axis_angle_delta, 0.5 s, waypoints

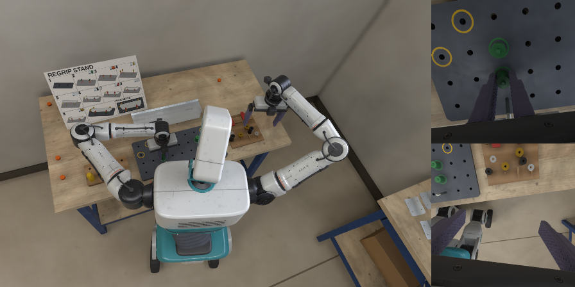R 371 -293 293, 0 0 -100, 0 -100 0, 128. L 341 138 24, 0 -1 -100, 28 -96 1, 20. Base. Camera -295 123 1328, 47 -17 -87, -8 -99 15

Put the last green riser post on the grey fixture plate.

right position: 0.0 0.1 0.0; rotation: -0.83 0.55 0.07 0.1
left position: 0.4 0.2 -0.3; rotation: 0.71 -0.36 0.60 0.2; gripper: 0.0
base: 0.0 0.0 0.1
